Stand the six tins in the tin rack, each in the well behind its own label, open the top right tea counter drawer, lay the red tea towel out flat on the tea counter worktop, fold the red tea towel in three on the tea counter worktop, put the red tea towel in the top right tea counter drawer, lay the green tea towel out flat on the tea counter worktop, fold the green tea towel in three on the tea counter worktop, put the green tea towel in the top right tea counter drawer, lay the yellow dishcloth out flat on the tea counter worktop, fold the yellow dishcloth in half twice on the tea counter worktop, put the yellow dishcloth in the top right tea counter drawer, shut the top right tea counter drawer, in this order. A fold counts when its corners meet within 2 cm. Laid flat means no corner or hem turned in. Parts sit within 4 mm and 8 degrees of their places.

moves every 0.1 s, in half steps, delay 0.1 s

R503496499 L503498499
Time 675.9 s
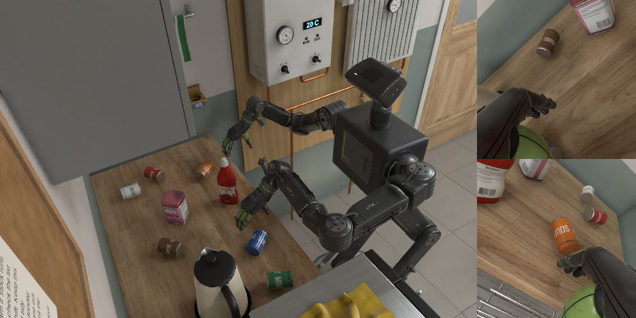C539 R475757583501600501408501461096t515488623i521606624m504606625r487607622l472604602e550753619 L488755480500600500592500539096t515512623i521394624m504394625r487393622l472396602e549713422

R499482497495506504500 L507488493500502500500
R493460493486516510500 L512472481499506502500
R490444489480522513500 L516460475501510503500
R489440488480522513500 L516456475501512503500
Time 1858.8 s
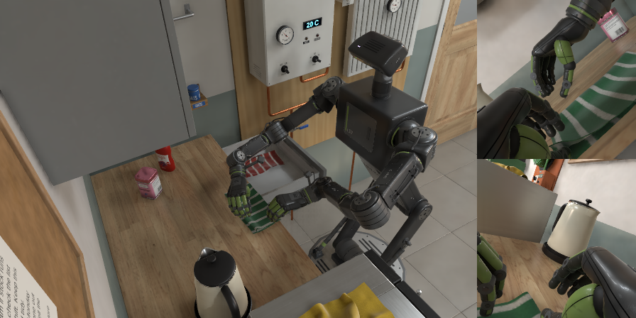C539 R484760490523581446479450416026t515526624i521567625m504567625r488568622l473570610e519744596 L508767492445583488581556518021t515471624i521435625m504435625r488435622l472433609e576708437

R510500492 Lt500504501
R510500492
R510500492
R510500492 Lt499505501
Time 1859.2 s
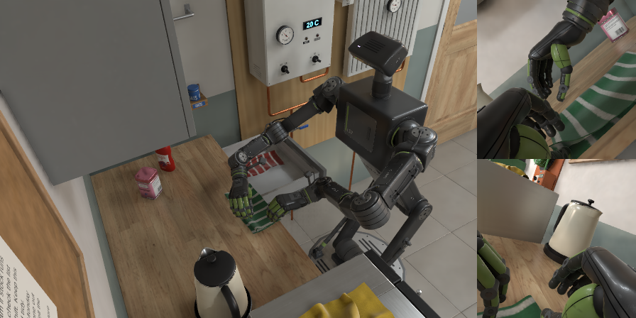C539 R486760488523581446479450416026t515526624i521567625m504567625r488568622l473570610e519745595 L508767492445583488581556518020t515471624i521435625m504435625r488435622l472433609e576708437

R510500492
R510500492
R510500492
R510500492
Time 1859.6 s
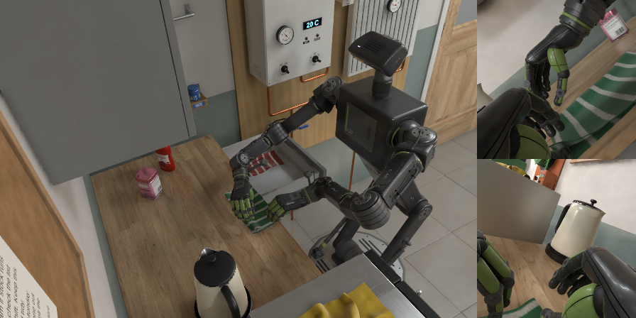C539 R487761486523581447479450416026t515526624i521567625m504567625r488568622l473570610e520745594 L508767492445583488581556518021t515471625i521435625m504435625r488435622l472433609e576708437

R510500492
R510502492
R510502492
R502496501 L502498501t500505500
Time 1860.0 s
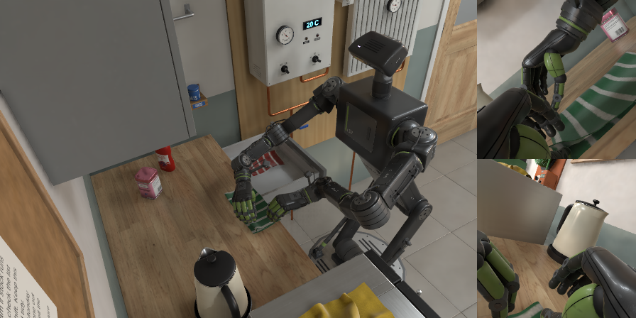C539 R489761484523581446480450416026t515526624i521567625m504567625r488568622l473570610e520746593 L508767492445583488581556518021t515471625i521435625m504435625r488435622l472433609e576708437

hold
hold
hold
R502498501 Lt500503501
Lt500502501
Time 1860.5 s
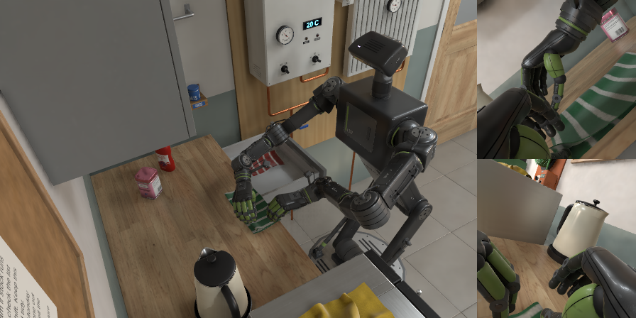C539 R489761484523581446480450416026t515526624i521567625m504567625r488568622l473570610e520745593 L508767492445583488581556518022t515472624i521435625m504435625r488435622l472433609e576708437

R502500501
R507504497
R513508491499500502500
R514512490 Lt500502500
R513512491
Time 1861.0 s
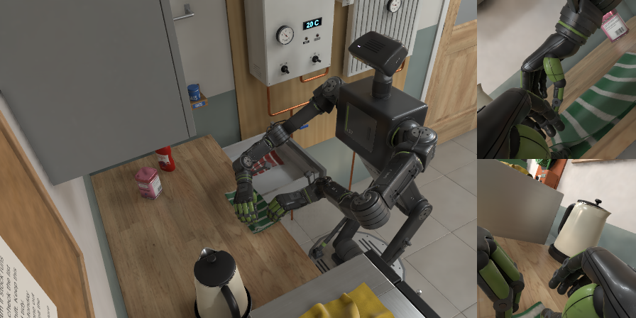C539 R490763483522581446480450416026t515526624i521567625m504567625r488568622l473570610e521747592 L508767492446583488581556518022t515472624i521435625m504435625r488435622l472433609e576708437

R508512495
R507512497
R504514498 Lt500501501
R503512499
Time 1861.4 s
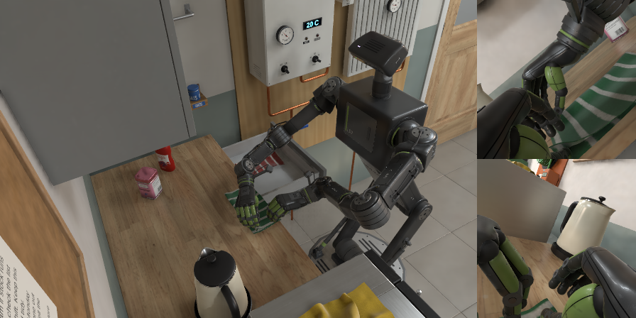C539 R491766482522581446480450416026t515526624i521567625m504567625r488568622l473570610e522748591 L508767492446583488581556518022t515472624i521435625m504435625r488435622l472433609e576708437

R502508501
hold
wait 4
R502500501 Lt500501500
R502504501
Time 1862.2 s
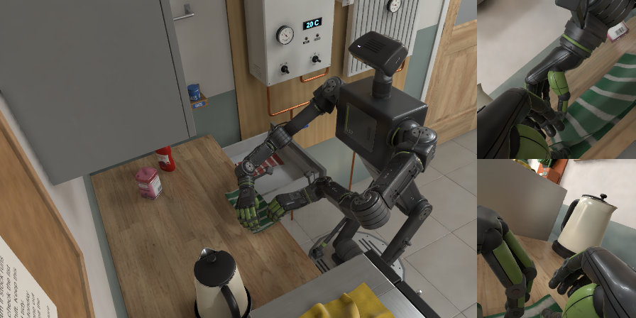C539 R491768482522581446480450416026t515526624i521567625m504567625r488568622l473570610e523748591 L508767492446583488581556518021t515471625i521435625m504435625r488435622l472433609e576708437

R502506501
R503504499
R503504499
R502504501
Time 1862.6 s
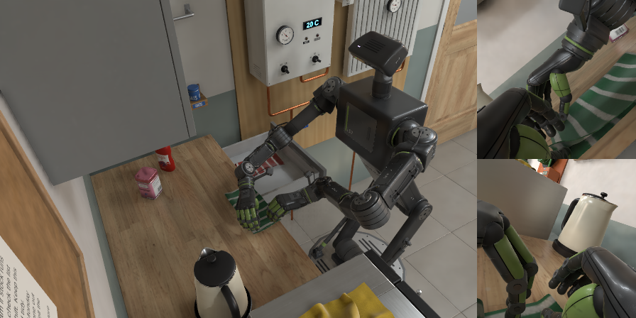C539 R491769482522581446480450416026t515527624i521567625m504567625r488568622l473570610e523749591 L508767492446583488581556518021t515471625i521435625m504435625r488435622l472433609e576708437

R502496501
Lt500501500
hold
hold
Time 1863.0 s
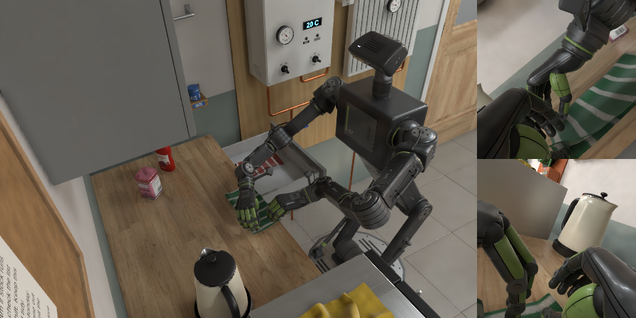C539 R491769482522581446480450416025t515527624i521567625m504567625r488568622l473570610e523749591 L508767492446583488581556518021t515471624i521435625m504435625r488435622l472433609e576708437

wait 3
R504500500 L502500501
Rt499499500 L502502501
hold
Rt499498501 Lt500502500
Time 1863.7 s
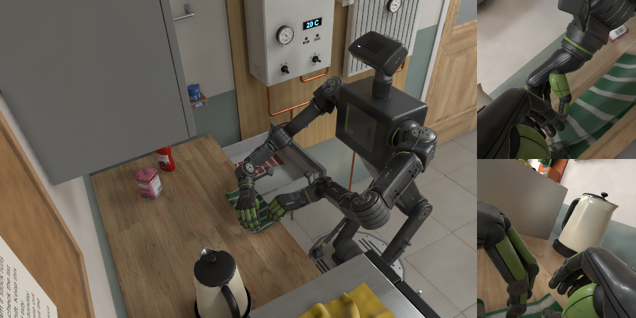C539 R492769482522581446480450416025t515527624i521567625m504567625r488568622l473570610e523749591 L508767492445583488581556518020t515470624i521435625m504435625r488435622l472433609e576708437

L502502501
hold
Lt501503500
Lt501504501
Rt500497500
Lt501504501
Lt501505501
hold
R500500500
R497500498 L502500501t501505502
R497500498t500497501
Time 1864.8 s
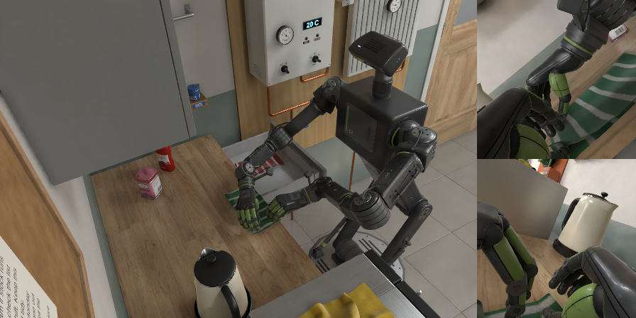C539 R491769482522581446480450416026t516527624i521567625m504567625r488568622l473570610e523749590 L508767492445583488581556518020t515470624i521435625m504435625r488435622l472433609e576708437

R497500498
R495500497 Lt501506501
R495502497t498497500
R495502497501500498500
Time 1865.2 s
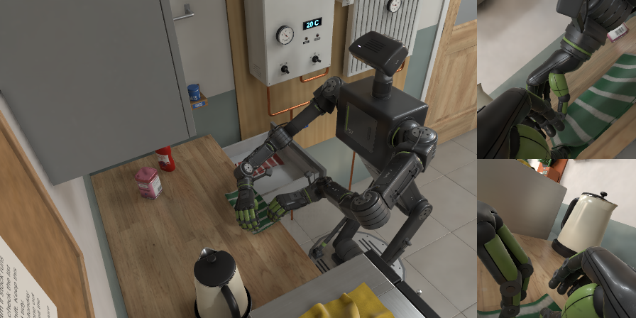C539 R490769481522581446480450416026t517526625i521567625m504567625r488568622l473570610e523748589 L508767492445583488581556518020t515470624i521435625m504435625r488435622l472433609e576708437

R494502499t496498500
R494502499 Lt501506501
R495500497
R497500498499500502500t495497500
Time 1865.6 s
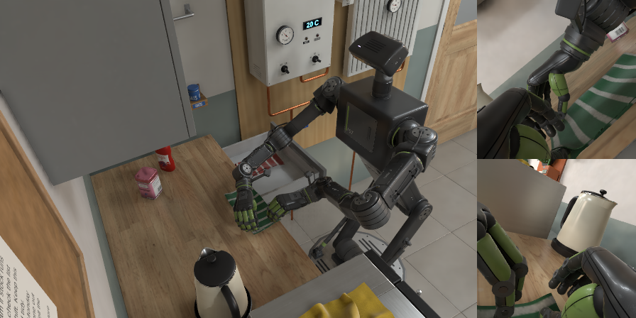C539 R489769480523581447480451415026t517526624i521567625m504567625r488568622l473570610e522748588 L508767492445583488581556518020t515470624i521435625m504435625r488435622l472433609e576708437

hold
Rt495498500 Lt501507501
hold
Rt495498500
L503500502
Rt495498500 L505498503
L510496504503500499500
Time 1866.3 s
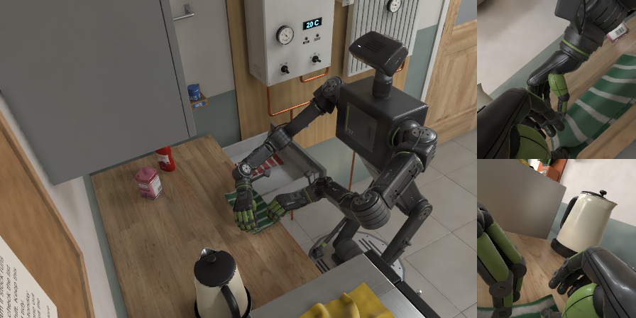C539 R489769480523581447480450416026t516526624i521567625m504567625r488568622l473570610e522748588 L508767493445583488581556518021t515472624i521435625m504435625r488435622l472433609e576708437

L516496505
L522496509
L526496511t500502500
Rt497497501 L525494509t499496499
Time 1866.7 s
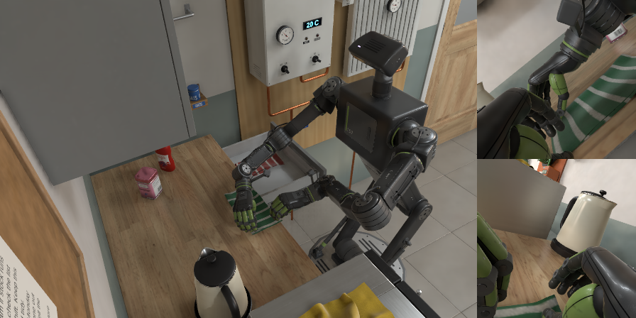C539 R489769480523581447480450416025t513527624i521567625m504567625r488568622l473570610e522748588 L512767494446583489581556518027t516477625i521435625m504435625r488435622l472433609e577709437

L521492504t499495499e500496500
Rt498496501 L521490501t499495499
L521486497
L520482491t500499500
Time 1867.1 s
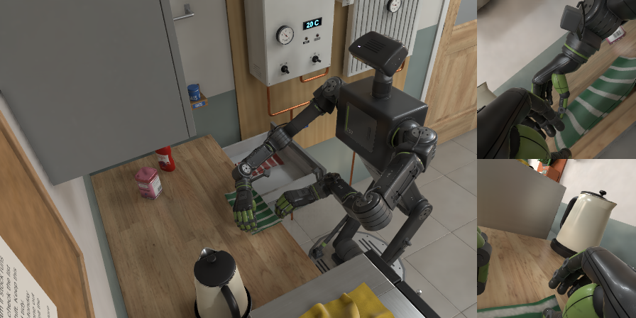C539 R489769480523581447480450416025t513527624i521567625m504567625r488568622l473570610e522748588 L517765494446583489581556518021t515472624i521435625m504435625r488435622l472433609e578708436

Rt499495500 L518480490
L511486493
hold
Rt500495501
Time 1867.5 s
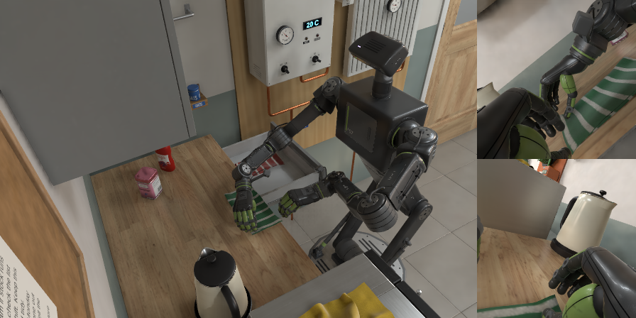C539 R489769480523581447480450416025t514527624i521567625m504567625r488568622l473570610e522748588 L519762493446583489581556518021t515471624i521435625m504435625r488435622l472433609e580707434

hold
hold
Rt500495501
L502498504
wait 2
Rt500495501
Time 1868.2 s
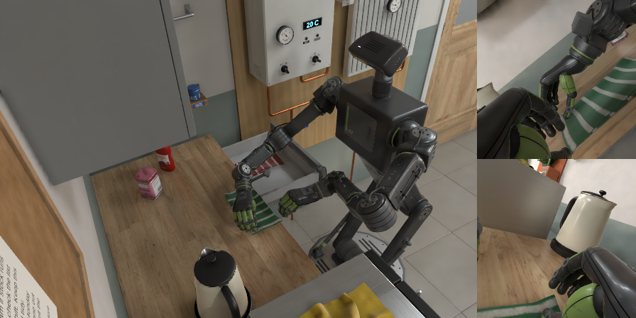C539 R489769480522581446480450416026t515526624i521567625m504567625r488568622l473570610e522748588 L519762493446583489581556518021t515471624i521435625m504435625r488435622l472433609e580707434

hold
Rt501495501
hold
R500502500
R499502502t500495501
R499502502
R498502499 L500500500
R498502499
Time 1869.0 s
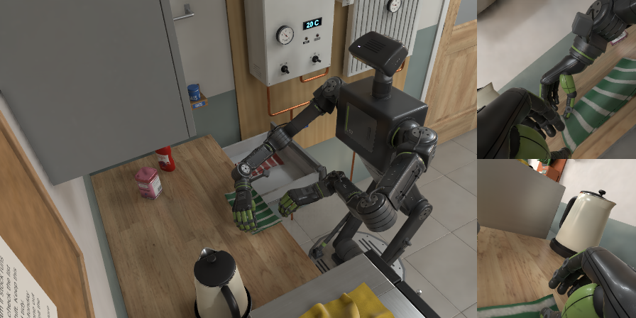C539 R488769480523581447480450416026t517526625i521567625m504567625r488568622l473570610e522747587 L519762493446583489581556518021t515471624i521435625m504435625r488435622l472433609e580707434

Rt498495501
Rt497495500 L502498501
hold
Rt496496500
hold
R500492504502502501500t495496501i500501500m500501500
R499472506501506503500
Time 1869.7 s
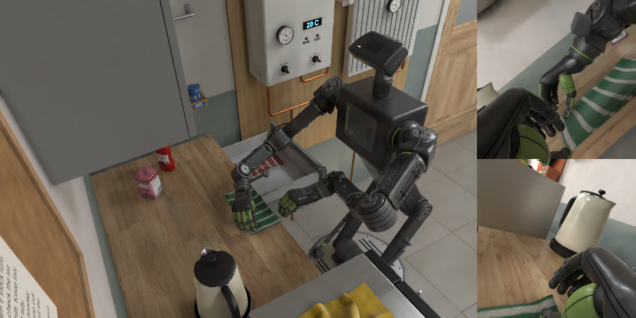C539 R488769480523581447480450416027t516525624i521567625m504567625r488568622l473570610e522747587 L519762493446583489581556518021t515471624i521435625m504435625r488435622l472433609e580707434

R497458512502512504500t497496500i500501500m500501500r500501500l499501500
R498456518506516506500t501501499i500501500
R500460526508518505500t502502499i500502500m500501500r500502500l500502500
R500466531508518505500t502502500i500501500
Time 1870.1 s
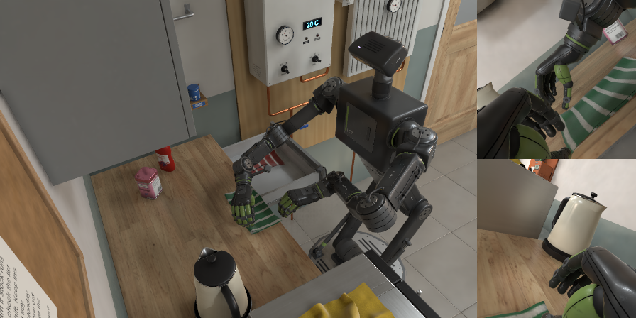C539 R487761483515584448473453416031t513522624i521568625m504568625r488569622l472571610e519744594 L519762493446583489581556518021t515471624i521435625m504435625r488435622l472433609e580707434

R500476533507518504500i500502500m500502500r500502500l500502500
R499484535507520504500t501500500i500501500r500501500
R500492538508520505500t501499500i500502500m500502500r500502500l500502500
R500496538510518504500r500501500
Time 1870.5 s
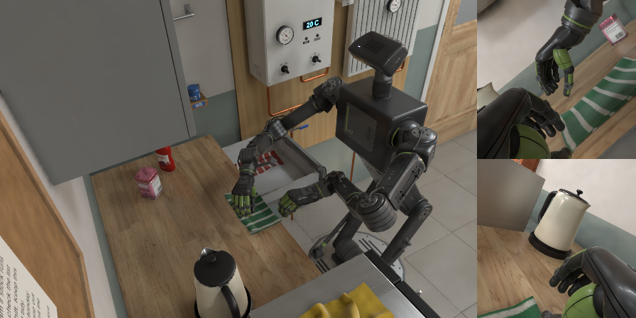C539 R486757490504587451463456418032t515524624i521570625m504570625r488571622l473573610e519744602 L519762493446583489581556518021t515471624i521435625m504435625r488435622l472433609e580707434

R502498539508516503500t500498500i500502500m500502500r500502500l500502500
R502498542508518503500
R503500544511518502500t500497500i500502500m500502500r500502500l500502500 L500496500499500497500t500502500i500498500m500498500r500497500l500497500
R504498547511518502500t500498500 L496494500500498493500
